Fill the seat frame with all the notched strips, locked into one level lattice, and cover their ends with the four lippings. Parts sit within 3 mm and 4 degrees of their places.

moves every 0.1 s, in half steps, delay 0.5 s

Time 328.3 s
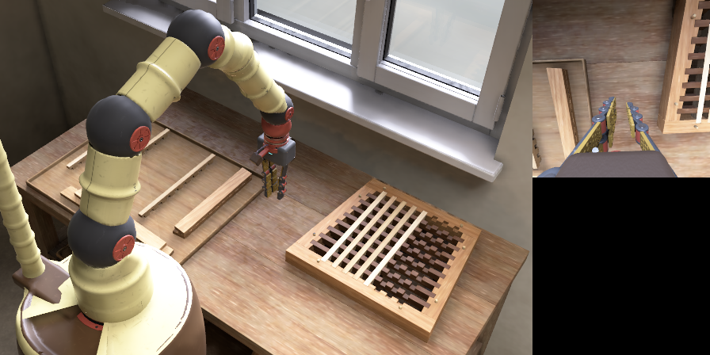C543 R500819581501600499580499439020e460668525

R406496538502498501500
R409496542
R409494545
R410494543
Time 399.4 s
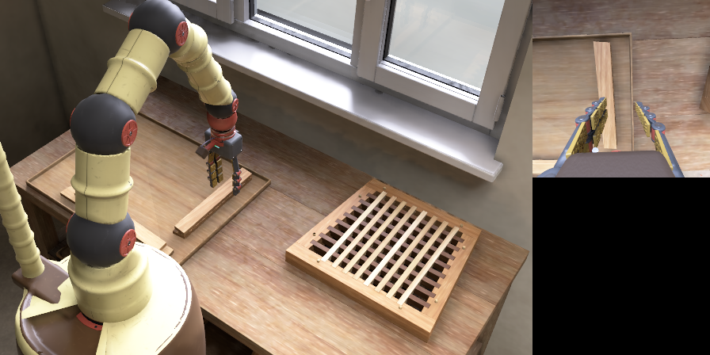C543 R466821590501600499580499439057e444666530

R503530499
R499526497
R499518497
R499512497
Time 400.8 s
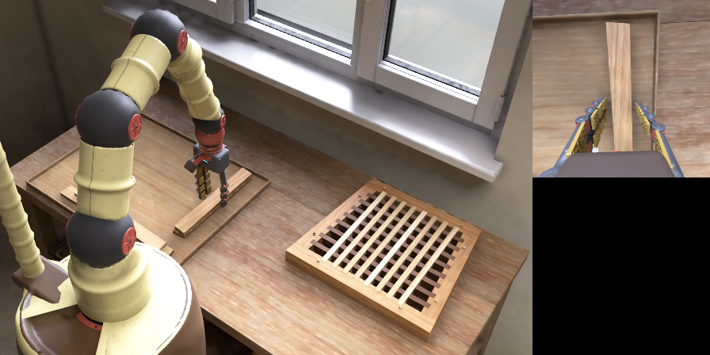C543 R459837593500600499580500439057e442677540

R501496498
hold
hold
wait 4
R501496498500500500476
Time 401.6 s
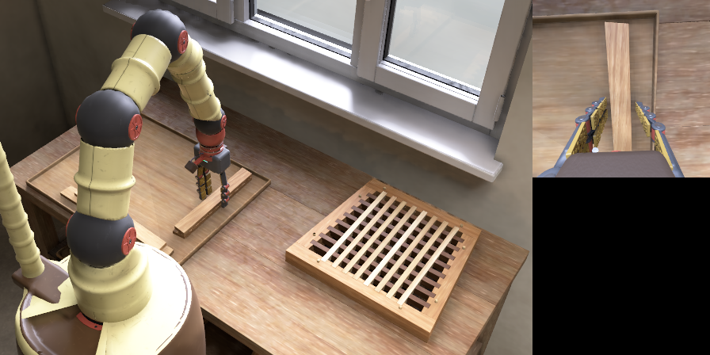C543 R459837593500600499580500439057e442677540

hold
hold
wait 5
R499498497500500500493
hold
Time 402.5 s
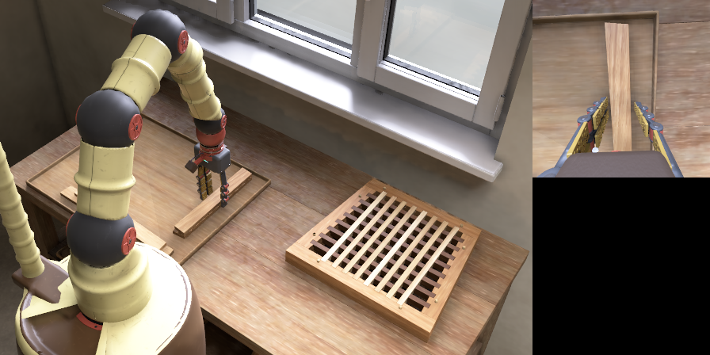C543 R459837593500600499580499439049e443677540

R499498497500500500504
hold
hold
hold
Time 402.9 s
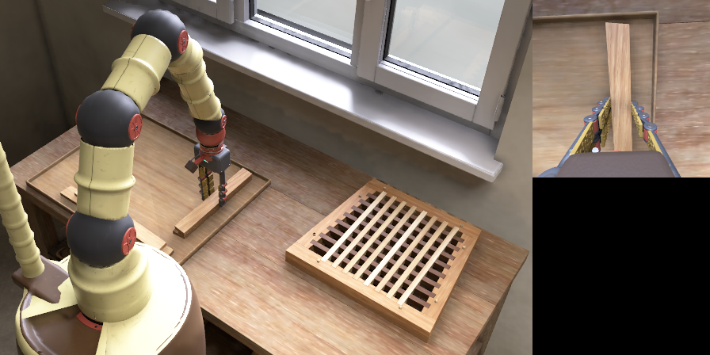C543 R459837593500600499580499439039e443677540

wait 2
R499490497
R499482497
R501468498
R501456498
R506444497
R517438491
R541448477
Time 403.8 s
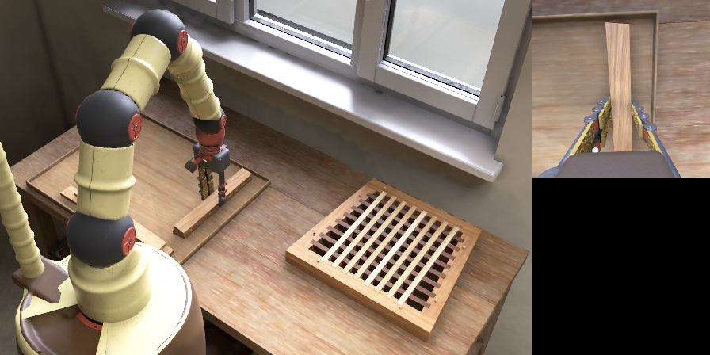C543 R459836593500600499580499439039e442677540

R564462465500498500500
R582480458
R592492454500498500500
R595498451
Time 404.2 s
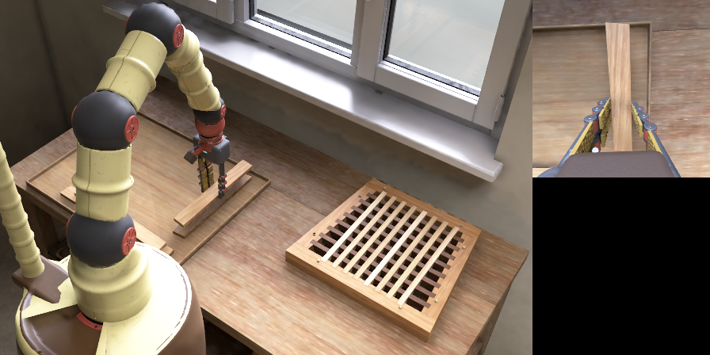C543 R460827593500600499580499439039e441671536

R597496452
R597492452499498497500
R596490450
R594488450499498497500
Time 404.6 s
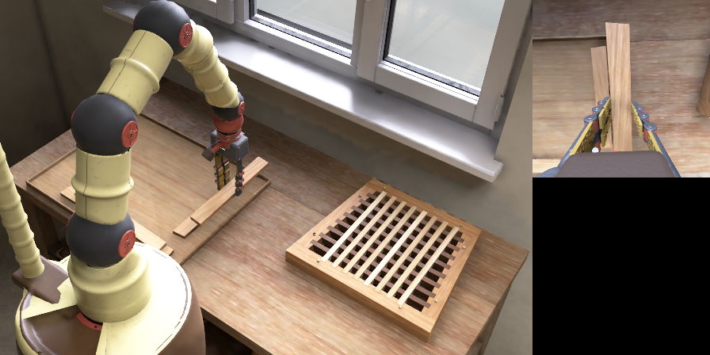C543 R474821586499600500580500440039e447666529

R593490452
R592494454498498499500
R593498452
R596498454499498497500
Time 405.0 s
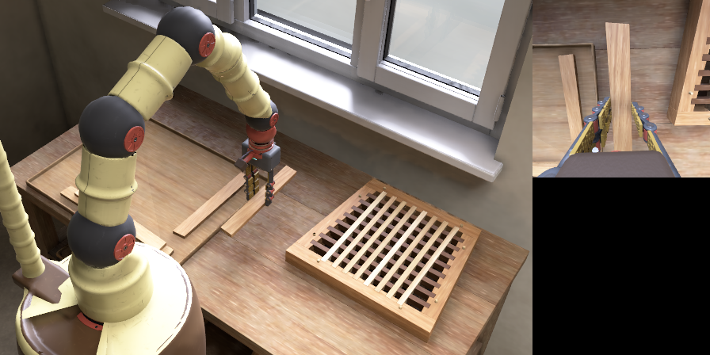C543 R495820576499600500581500441039e457666524

R602494460499498497500
R599492460
R594494457501498498500
R592496456501498498500
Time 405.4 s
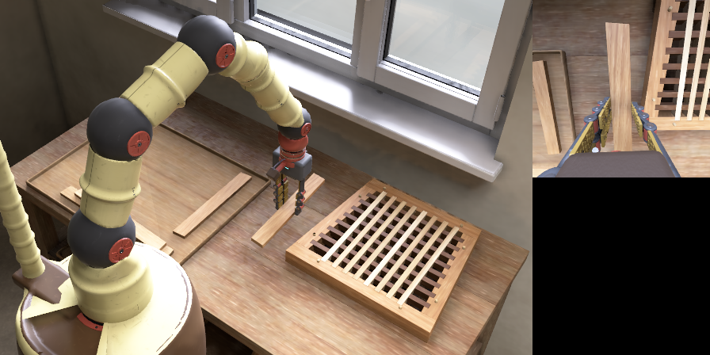C543 R514819566499600499582500442039e467667518

R595498456499498497500
R596498458499498497500
R595496460
R593494459499498497500
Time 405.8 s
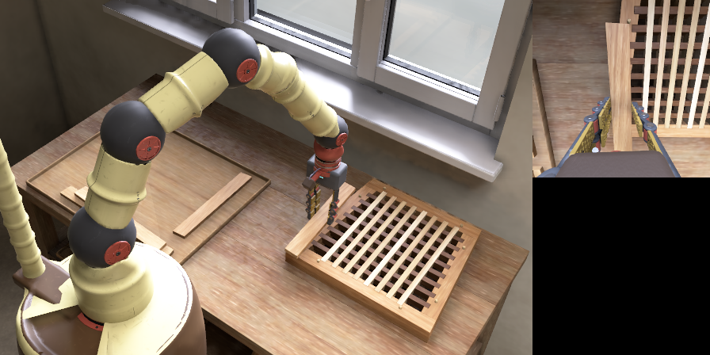C543 R535819557499600499582500443039e478671513

R593492459
R590494457
R591494455500498500500
R591496455
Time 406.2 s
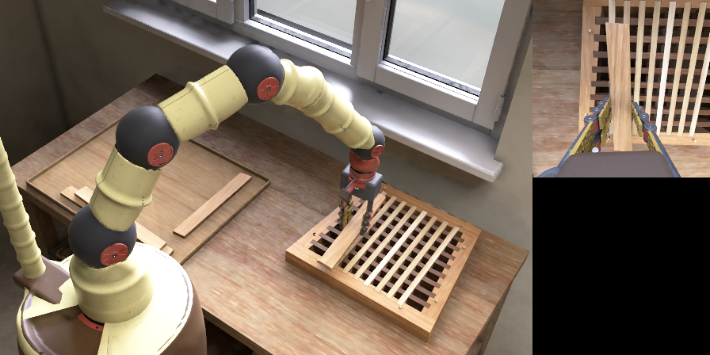C543 R556819548499600499583500445039e489677508

R591496455499498497500
R585494457
R579492460499498497500
R569492464
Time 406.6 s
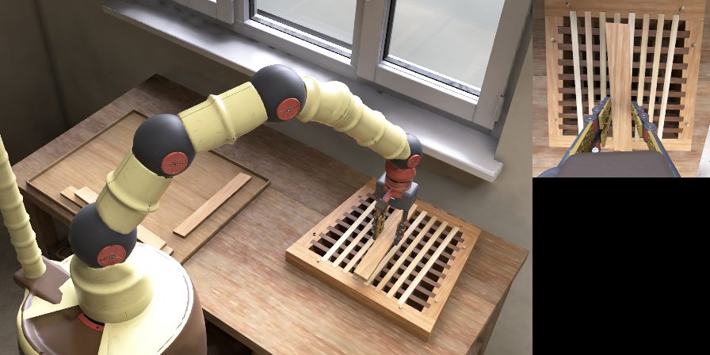C543 R576819539499600499584500446039e499684503

R562494469
R555496474
R547502474501498498500
R534516481
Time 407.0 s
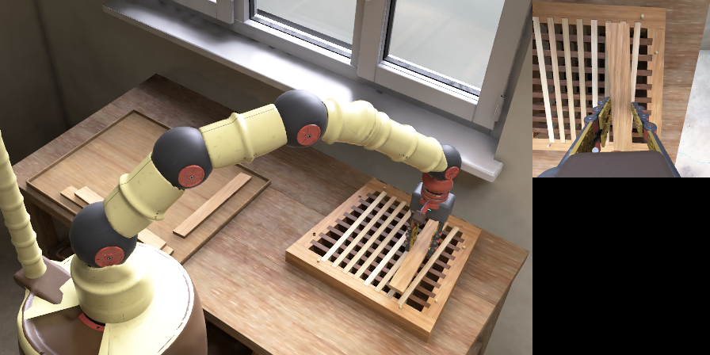C543 R595819530499600499585500447039e509694498

R521526487
R507528492
R500520496
R495512497
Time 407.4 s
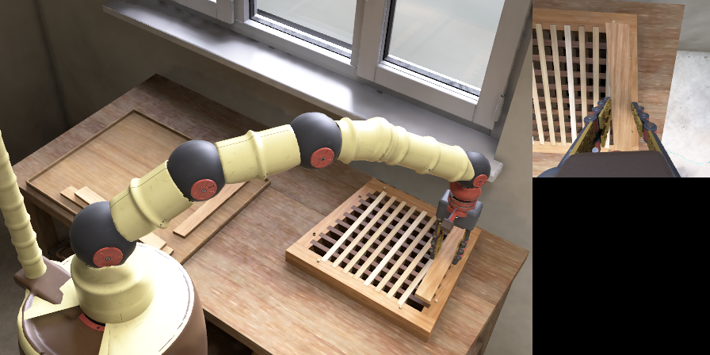C543 R609818523499600499585500448039e516705495

R496506500
R496500500
hold
hold
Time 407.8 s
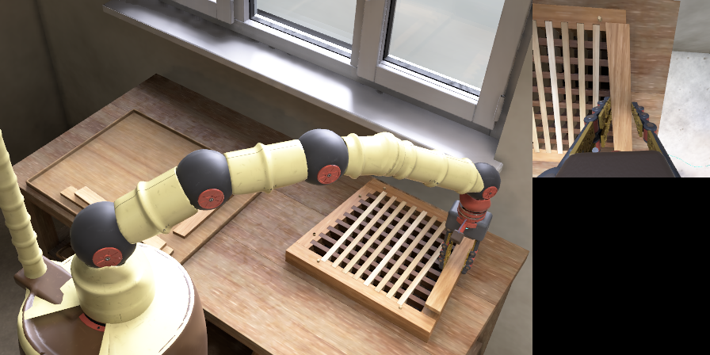C543 R613824521499600499586500448039e520714493

hold
hold
hold
hold
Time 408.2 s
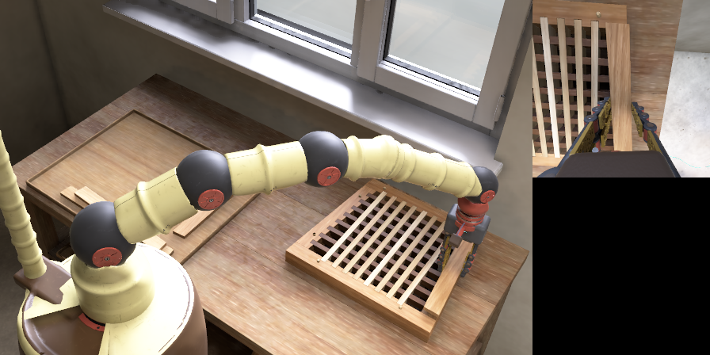C543 R613827521500600499585500448039e520715493

R493494500
hold
hold
hold
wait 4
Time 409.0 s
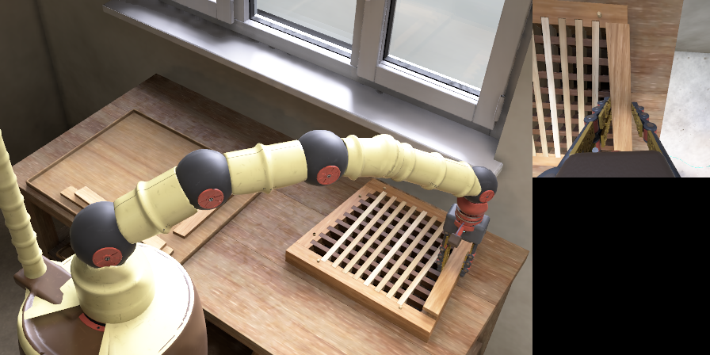C543 R613826521500600499585500448039e520714493

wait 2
R496498500
R497500501
R497502501
R497500501
R497498501
R496498502
hold
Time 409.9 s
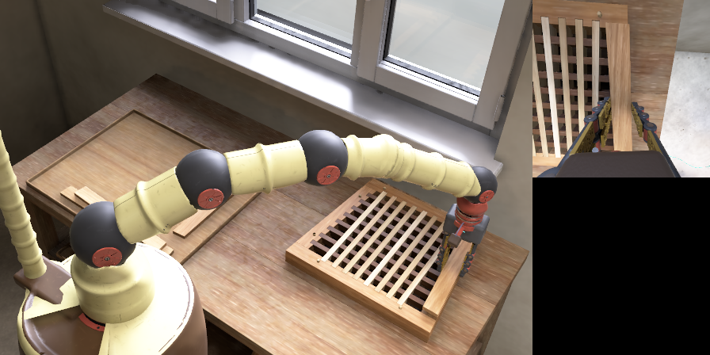C543 R613827521500600499585500448039e520715493

R496496500
hold
hold
hold
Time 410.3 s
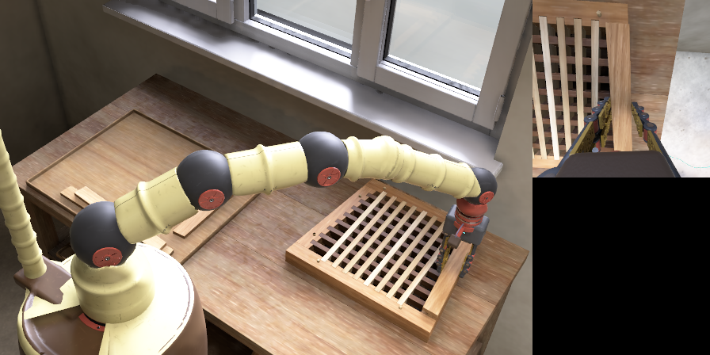C543 R613828521500600499585500448039e520716494

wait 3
R497498498
R497500498
R497502501
R497502501
hold
R497500498
R496498500
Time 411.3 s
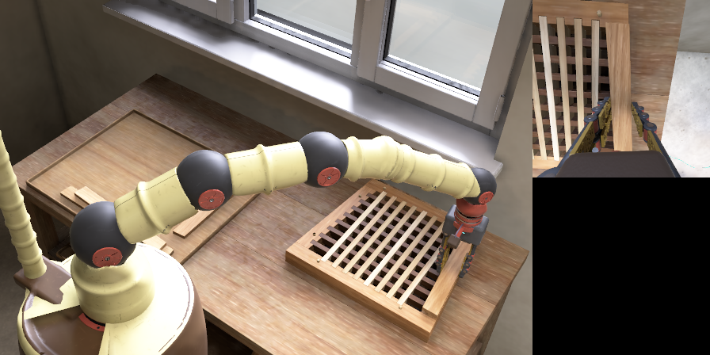C543 R613828521500600499585500448039e520716494

R496498500
R496498500
hold
hold
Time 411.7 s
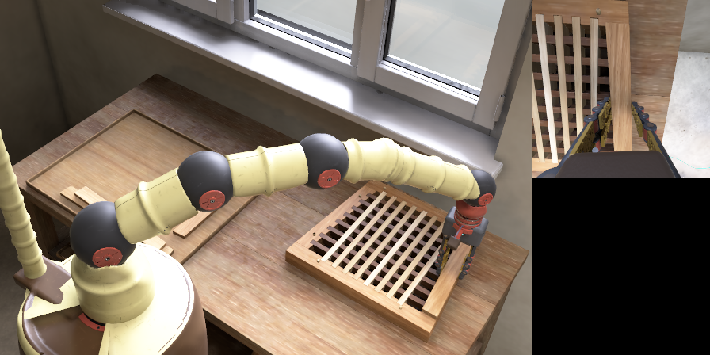C543 R613830522499600499585500448039e521717494

hold
hold
hold
hold
hold
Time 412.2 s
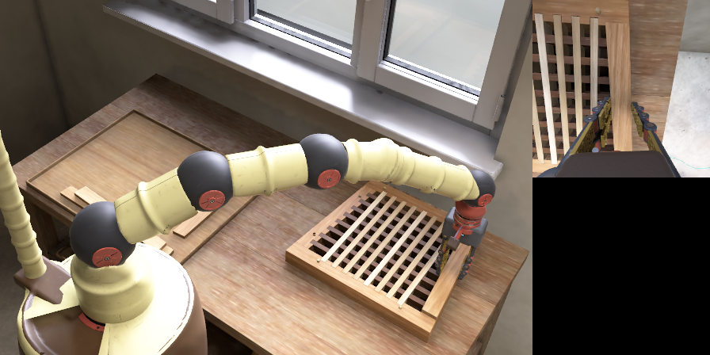C543 R613830522500600499585500448039e521717494

R497498498500500500518
hold
hold
hold
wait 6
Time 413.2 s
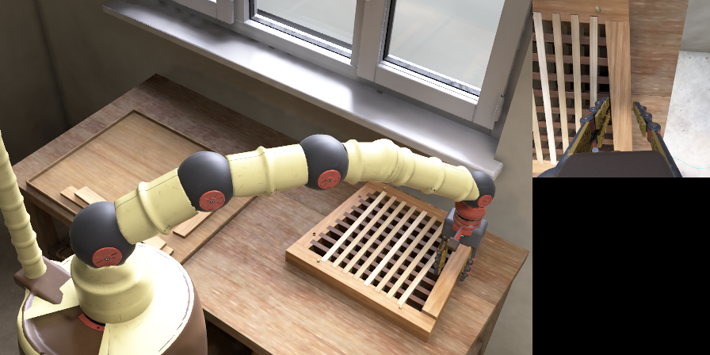C543 R613831521500600499585500448052e521718494

R496488500
R496480500
R493470500
R487464502
R472462509
R453468517
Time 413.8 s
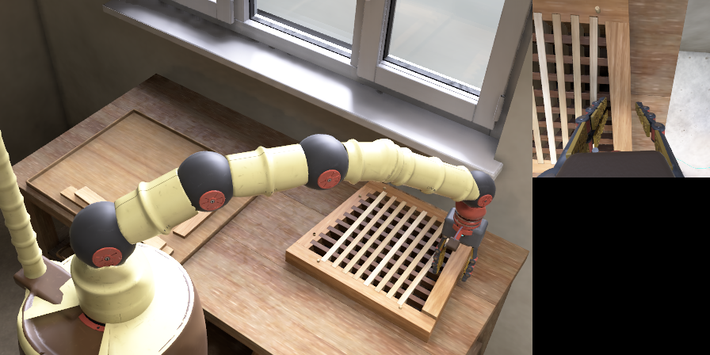C543 R613831521500600499585500448057e521718494

R433482528500502500500
R421490537
R410494540
R405492544500502500500
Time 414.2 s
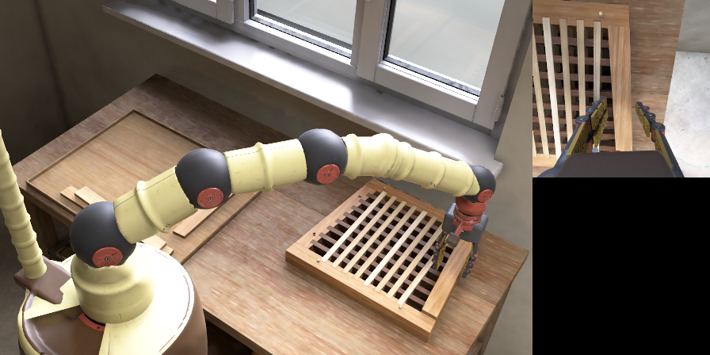C543 R612826522500600499585500448057e519713494

R403490543
R402488545
R404490542501502503500
R406496538
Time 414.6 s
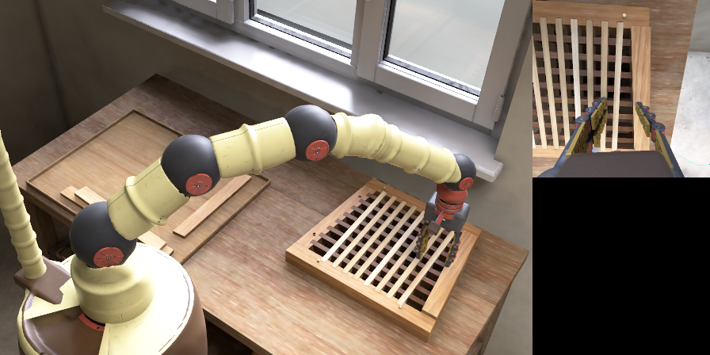C543 R600822527500600499585499447057e513700497

R406498538
R405496540499502502500
R404492542
R405492544
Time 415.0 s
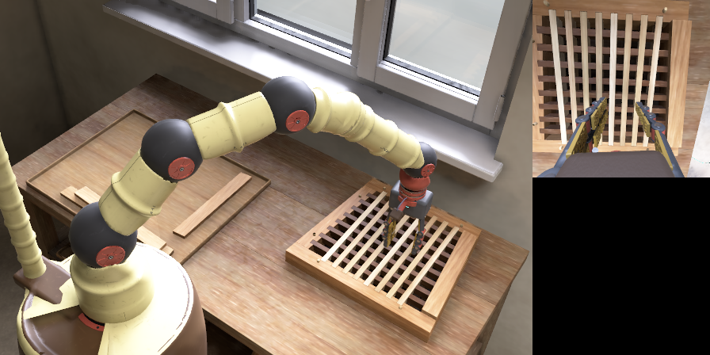C543 R580821537501600499584499446057e502687502

R409492545502502501500
R409494542
R408496539
R405500535501502503500
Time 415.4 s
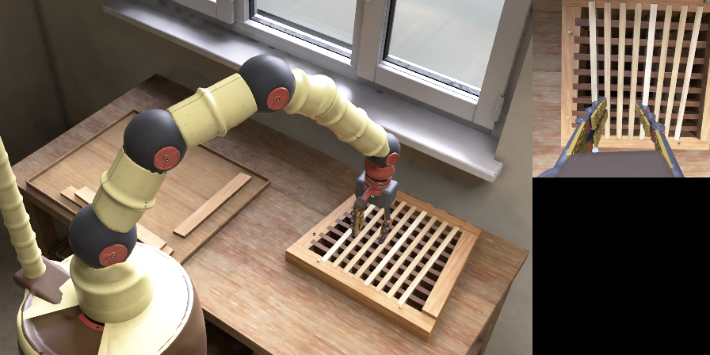C543 R560821546501600499584499445057e492680507

R404500537
R403498539500502500500
R403496539500502500500
R405494535
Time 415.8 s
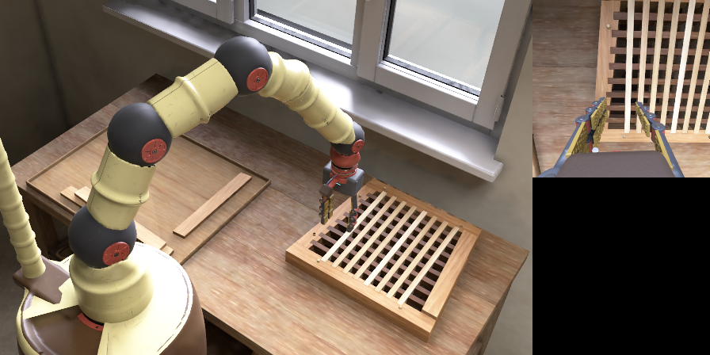C543 R541820555501600499583499444057e482673512

R405494535501502503500
R405494540
R410492543502502501500
R414492545
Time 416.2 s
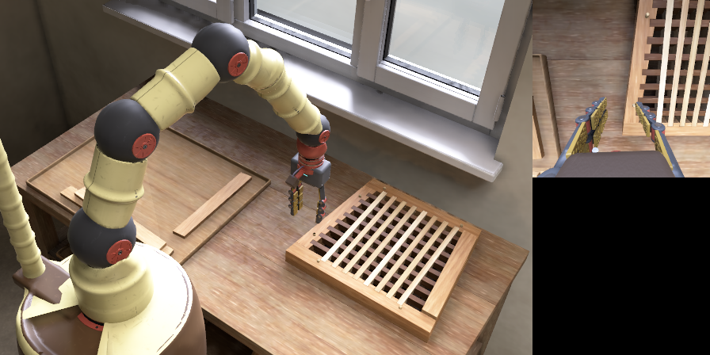C543 R521821563501600499582499443057e472669516

R412494544501502503500
R406496543
R405494540501502503500
R409494537
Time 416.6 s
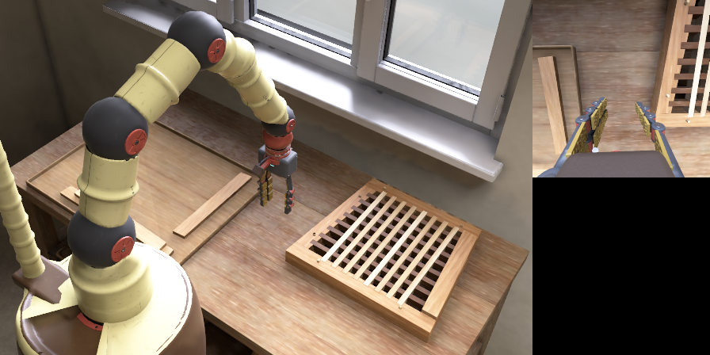C543 R501820572501600499581499442057e461666521

R417498535502502501500
R426508531
R443526522
R461542515
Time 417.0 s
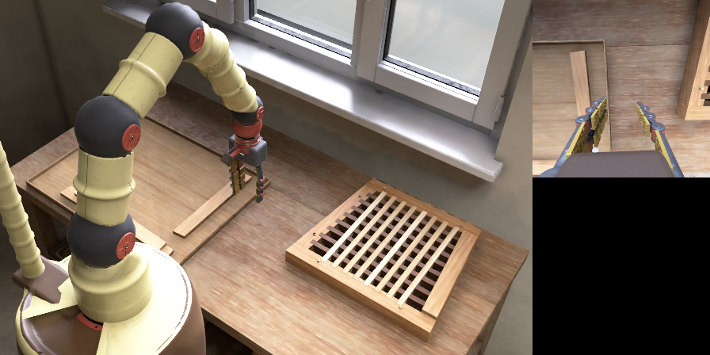C543 R482819582501600499581499441057e451665526

R480550507
R493550500
R499544497
R500536496
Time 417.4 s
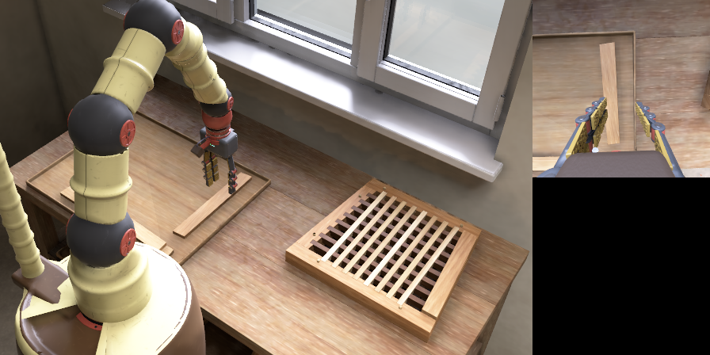C543 R464820590501600499580498440057e441665530

R500530496
R500524496
R499518497
R500510500
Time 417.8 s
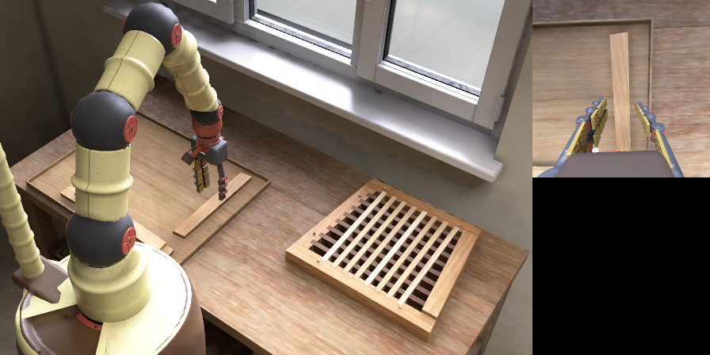C543 R458830592501600499580499440057e440672537

hold
R499498497
hold
hold
